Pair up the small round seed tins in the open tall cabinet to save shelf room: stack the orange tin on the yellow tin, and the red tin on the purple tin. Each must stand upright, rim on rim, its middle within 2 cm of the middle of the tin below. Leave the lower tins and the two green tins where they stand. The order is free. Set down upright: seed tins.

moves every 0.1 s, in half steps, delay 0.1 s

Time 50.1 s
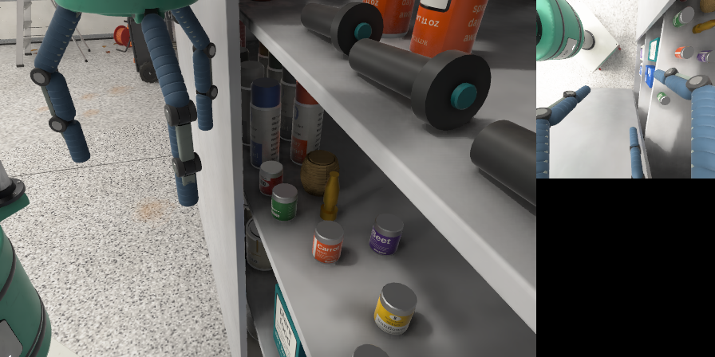C535 R475549326500600500547500588128e354438339

hold
R500502500
R500512500e500514500
R500526500e500528500
R500540500e500540500
R500550500e502542499
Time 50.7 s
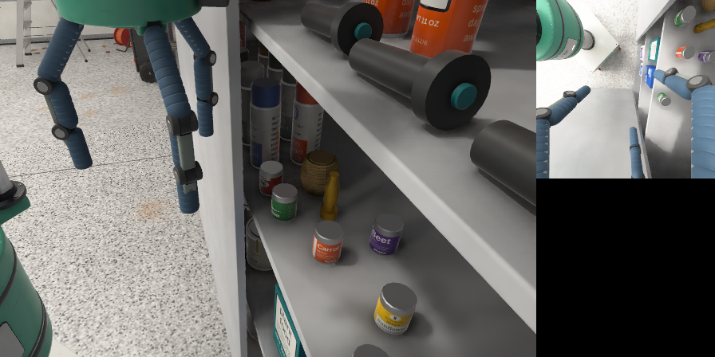C535 R475552326500600500547500588128e354440339

R500552500e502544499
R500548500e500544500
R500542500e500544500
R500544500e500544500
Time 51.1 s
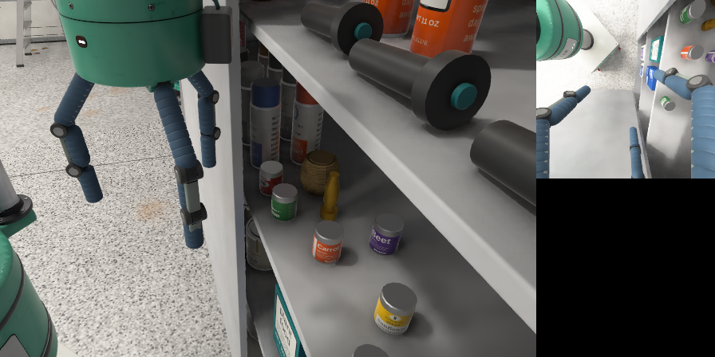C535 R475562326500600500547500588128e355449339

R500544500e500544500
R500542500e500544500
R500542500e498544501
R500540500e498544501
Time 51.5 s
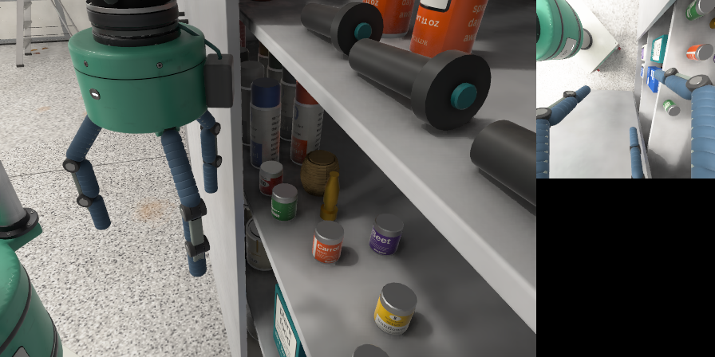C535 R475571326500600500547500588128e355458339

R500542500e500544500
R500542500e500542500
R500542500e500540500
R500538500e498540501
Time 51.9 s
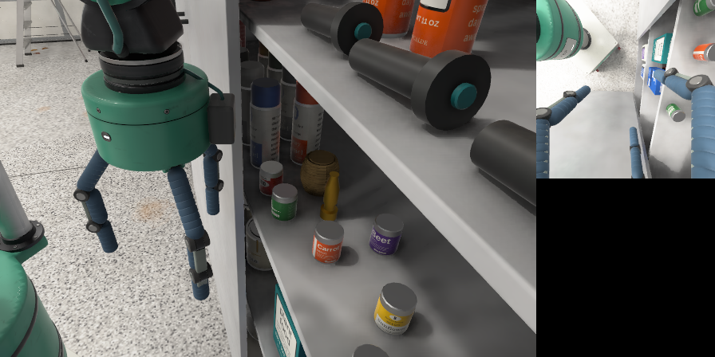C535 R475580326500600500547500588128e355467339

R500530500e496540501
R500518500e496532501
hold
hold
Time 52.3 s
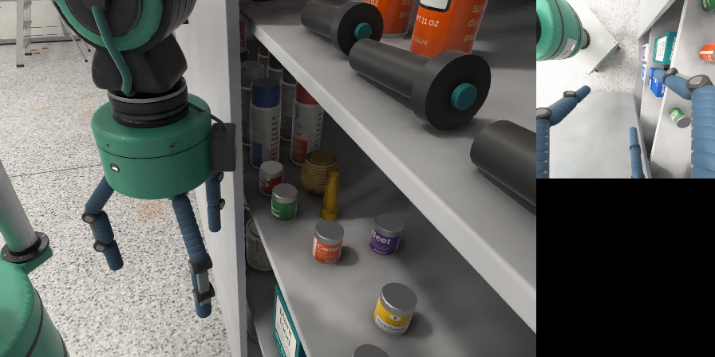C535 R475586326500600500547500588128e354475339

hold
hold
hold
hold
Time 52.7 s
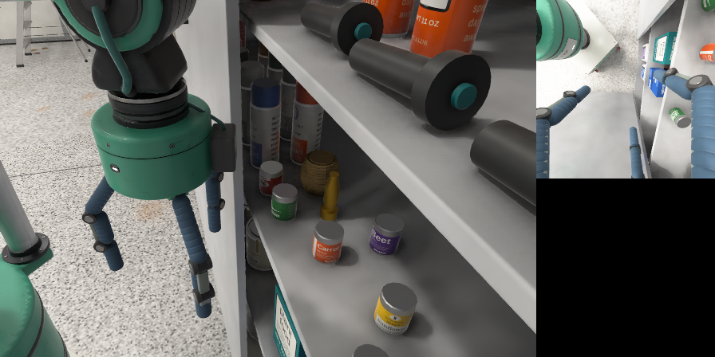C535 R475586326500600500547500588128e354475339

R499502503502500499500
R502504506503500498500
R503506512505502497500
R508508519508504494500
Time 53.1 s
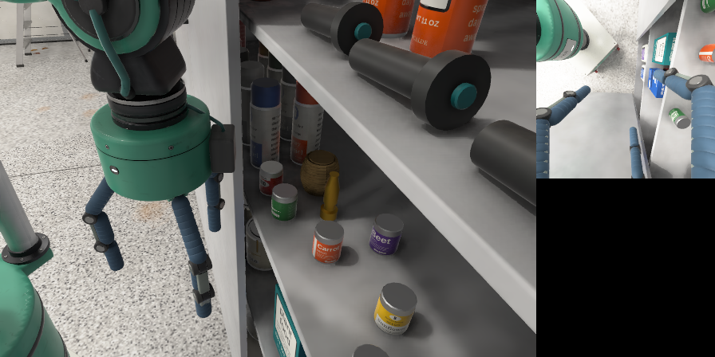C535 R475587326501600501547499588128e354475339

R509508525509504492500e488514501
R513510530512504489500e485518503
R515510533514504488500e484520501
R519512535516506487500e485518503
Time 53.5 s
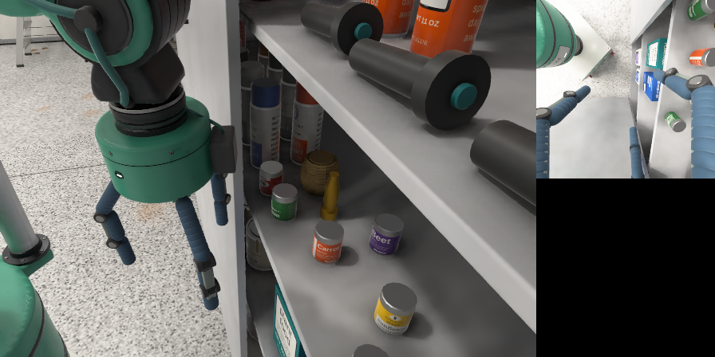C535 R477589331506600507549491586128e352477339

R521512539517508486500e482522502
R522512540520508484500e481524503
R525510541521510481500e478526503
R528510542521512481500e476530504
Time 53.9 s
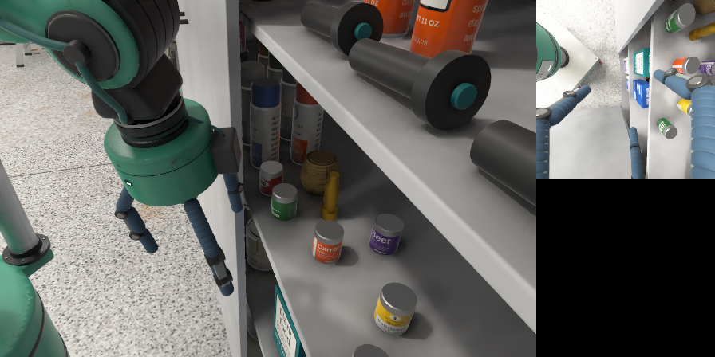C535 R482591339515597518552477582128e349481339

R531508539521512481500e476534504
R533508535521512481500e478536503
R535506534522514478500e476538504
R537506530522516478500e476540504
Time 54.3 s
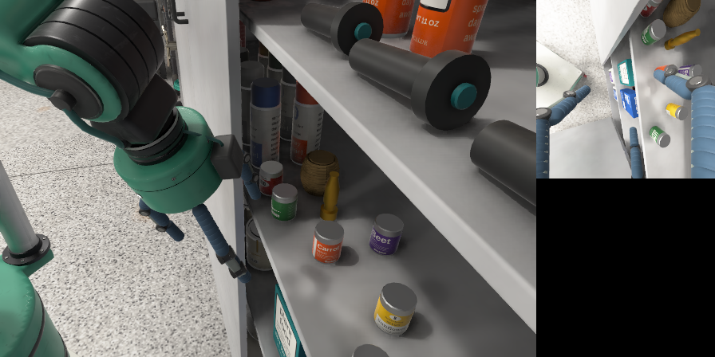C535 R488593347529591529555459573128e346488340

R536506524520516479500e479540504
R537504519520518479500e481542503
R534504515519518482500e481542503
R536504510518518483500e483544504
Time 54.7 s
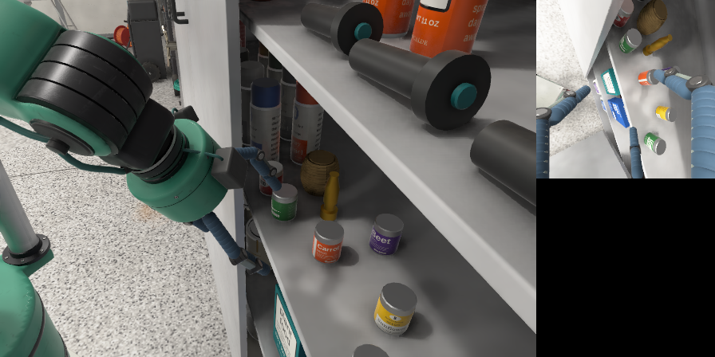C535 R495595352544582537556442560128e342495340

R535504505518518483500e485542503
R530504502515516483500e485542503
R528504498513516484500e485540503
R527504497513516487500e489536502
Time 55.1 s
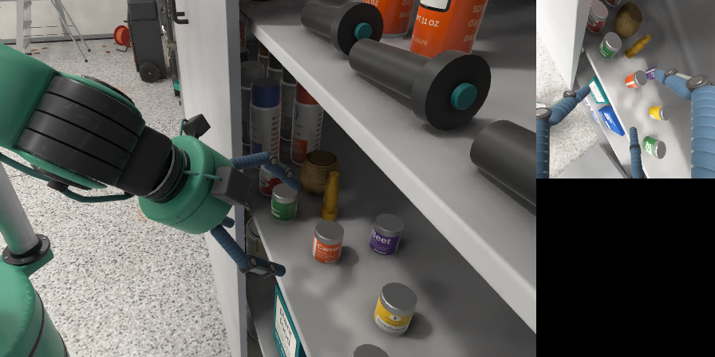C535 R502596354557572540555430546128e340503341

R523506494512514489500e491534501
R520504494509512492500e491530501
R517502493507512493500e493526500
R514502496506510494500
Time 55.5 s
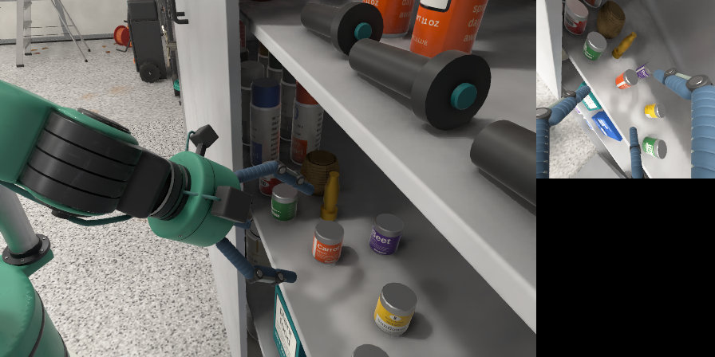C535 R507597353566564540554423535128e338510341

R509502496504506495500
R505504497502504496500
R503502498
hold
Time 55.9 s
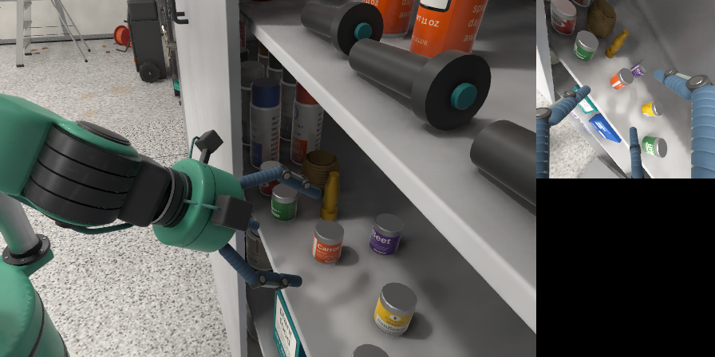C535 R509598352570561538553421529128e338513341

hold
hold
R515506512506494494460e516508499
R531514528508488487500e537514494
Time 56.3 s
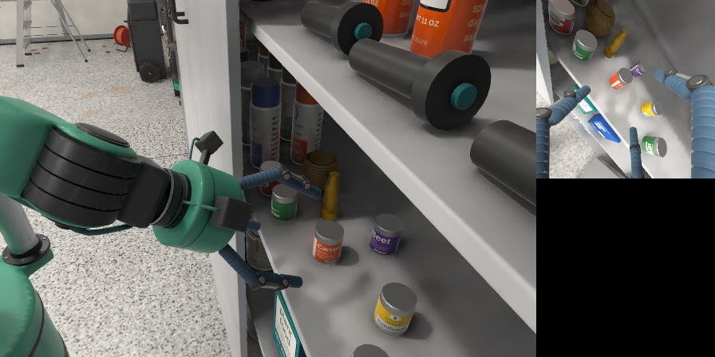C535 R509598352570560538553420529128e338513341

R549526541512482482500e561520490
R558528550513480479500e580520487
R565534550514482481500e591512485
R559532549512488485500e588508487
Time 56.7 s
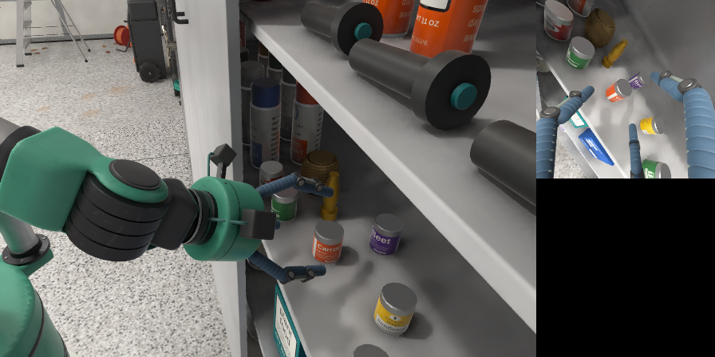C535 R518602359571550550541414529106e349515340

R547528538508494490500
R532522527
R516512513502498496500
hold
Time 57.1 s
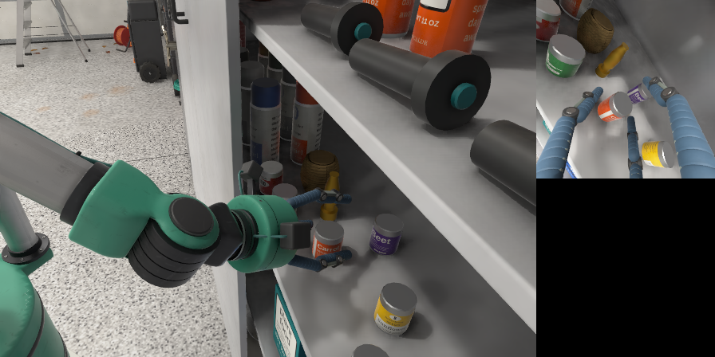C535 R528608368571543556534410527088e363517338

hold
hold
R500500500500500500463
hold
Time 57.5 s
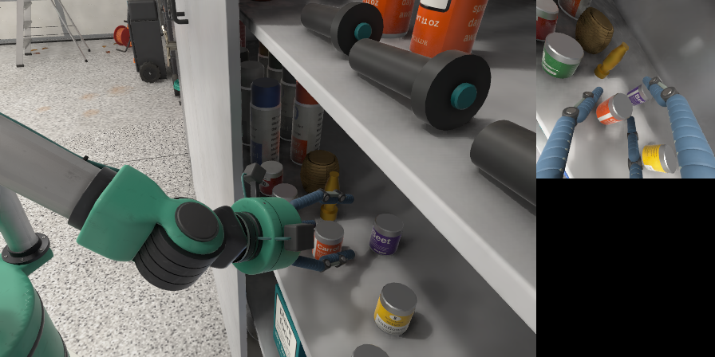C535 R529608368571542557533409526088e364518338

hold
hold
hold
hold
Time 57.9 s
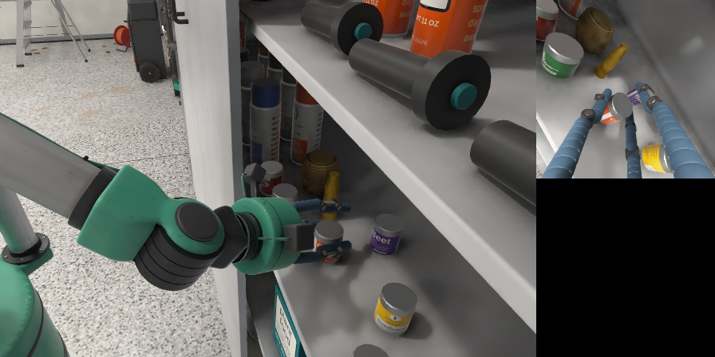C535 R529608368571542557533409526055e364518338

hold
hold
R502480496500502500460
R505460489
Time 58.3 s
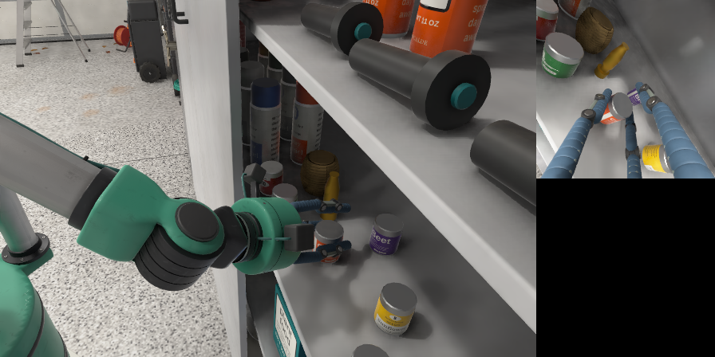C535 R529608368571542557533409526054e364518338

R513448479500502500500
R522448468500504500500
R534444451500506500500
R542440433500508500500
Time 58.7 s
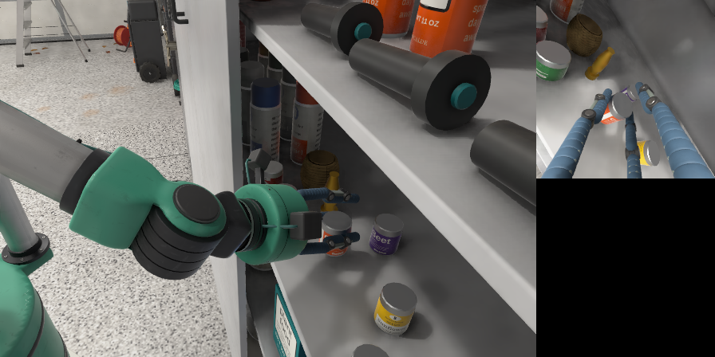C535 R532600364572542556533409526053e364514338

R550452421500510500500
R555462417500512500500
R555478420500512500500
R550492423499510498500
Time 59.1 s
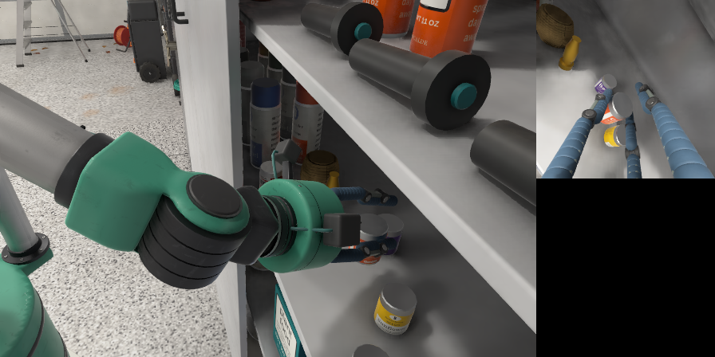C535 R541589349575542551535409523053e370510336

R538504438499510498500
R529506454
R515504476
hold
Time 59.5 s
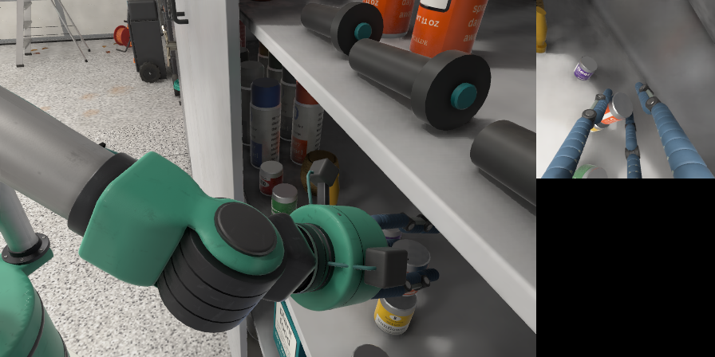C535 R550589336577542547536409522053e378510333

Re512456497
hold
hold
R498500501500500500500
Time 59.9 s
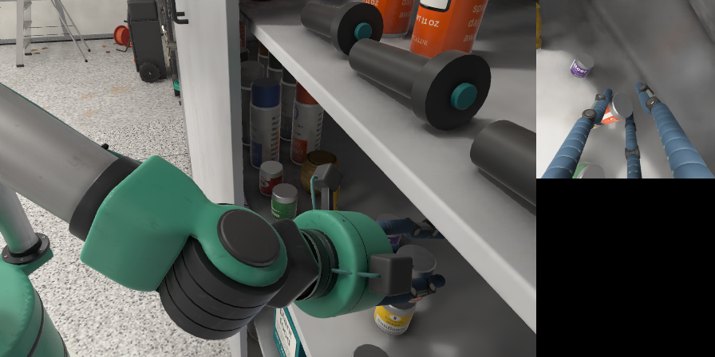C535 R550589335578542546536409521053e380508333

hold
R500500500
hold
hold
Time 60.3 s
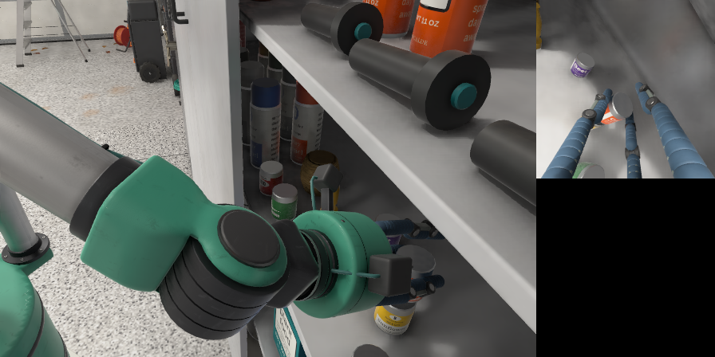C535 R550589335578542546536409521053e380508333

hold
hold
hold
hold
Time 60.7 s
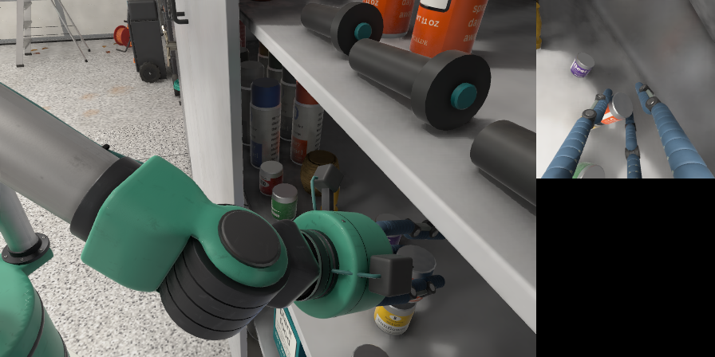C535 R550589335578542546536409521053e380508333

hold
hold
hold
hold
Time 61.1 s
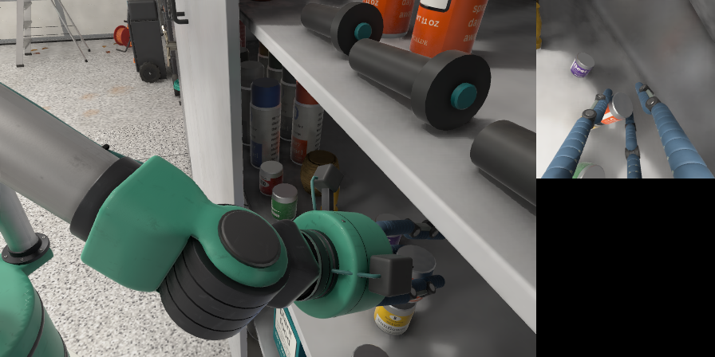C535 R550589335578542546536409521053e380508333

hold
hold
hold
hold
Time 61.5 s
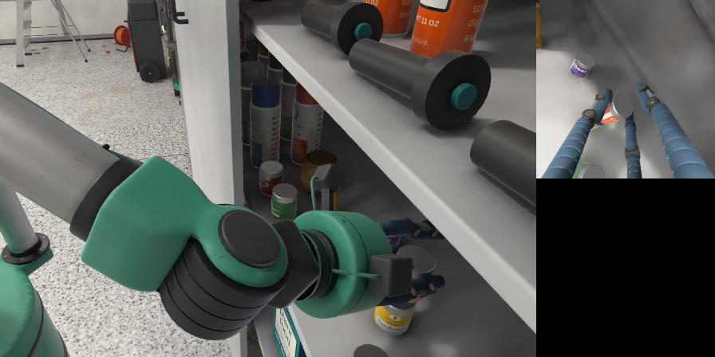C535 R550589335578542546536409521053e380508333

hold
hold
hold
hold
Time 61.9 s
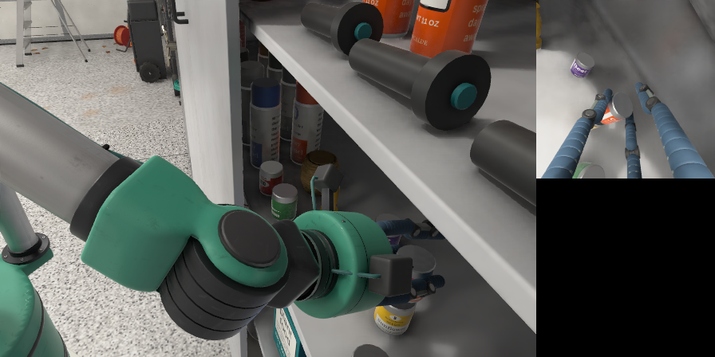C535 R550589335578542546536409521053e380508333

hold
hold
hold
hold
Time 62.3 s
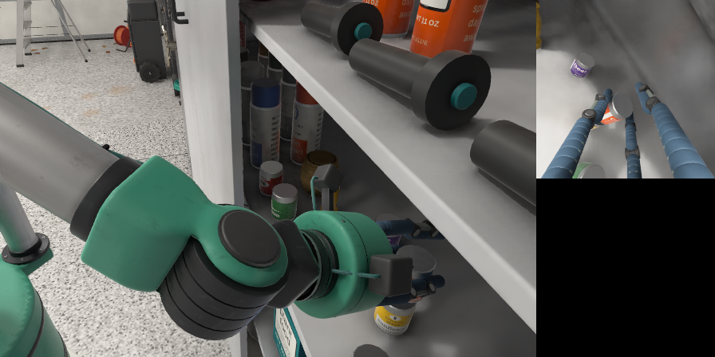C535 R550589335578542546536409521053e380508333

hold
R500502500
R498506501
R499508503
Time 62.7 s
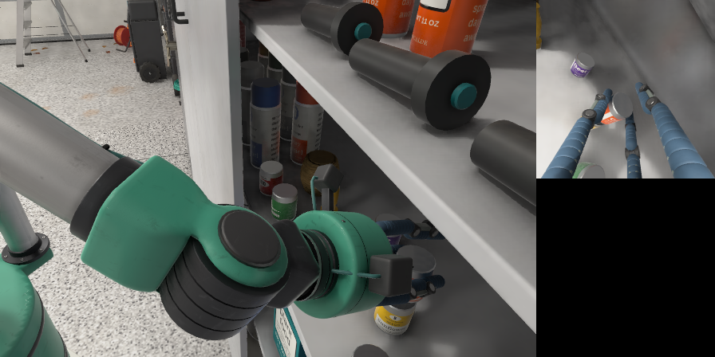C535 R550589335578542546536409521053e380508333

R499508503
R501508502
R498510501
R498510501
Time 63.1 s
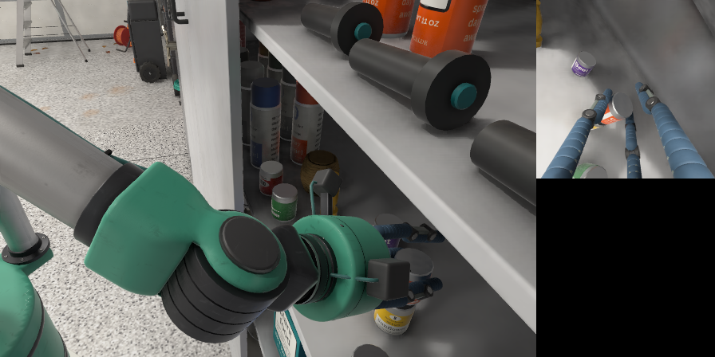C535 R550591335578542546536409521053e380509333

R498508501
R500506500
R502506499
hold
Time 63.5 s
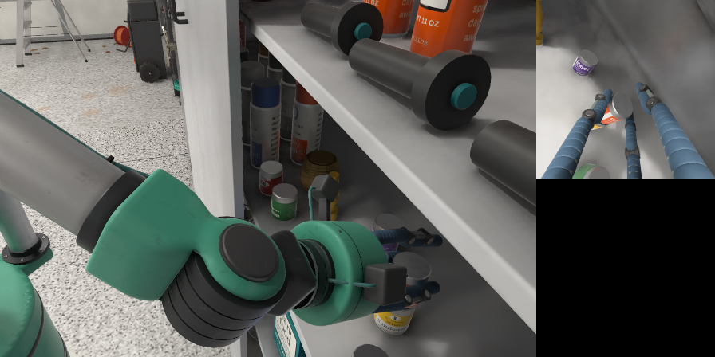C535 R550593335578542546536409521053e380509333

hold
Re506478498
Re506478498
hold
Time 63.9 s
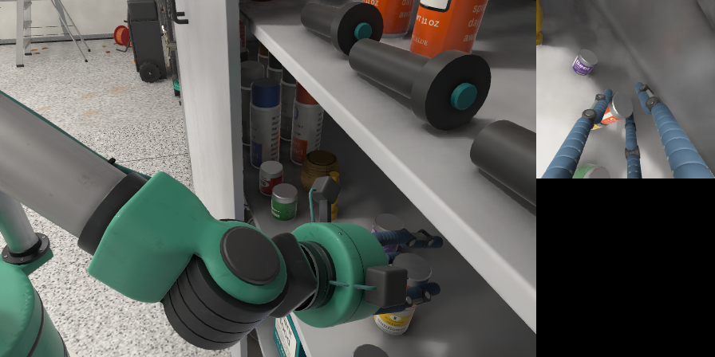C535 R550594335578542546536409521053e381509332

hold
hold
hold
R500502500500500500516
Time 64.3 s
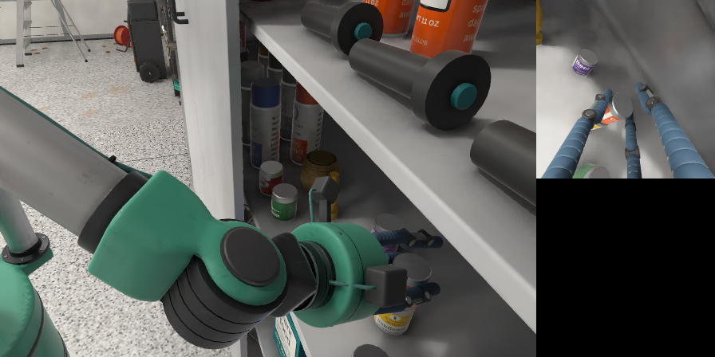C535 R550594335578542546536409521052e382507332

hold
hold
hold
hold
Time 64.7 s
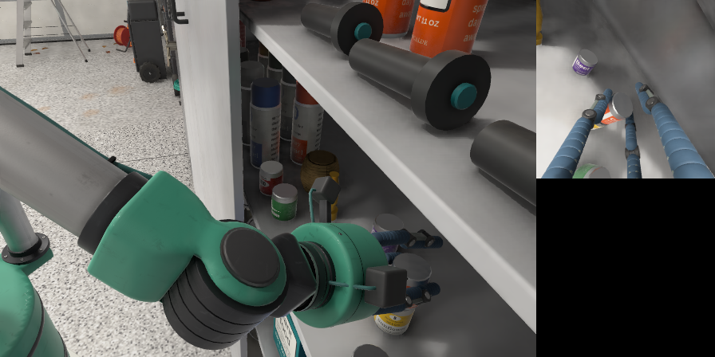C535 R550594335578542546536409521054e382507332

hold
hold
hold
R484488494
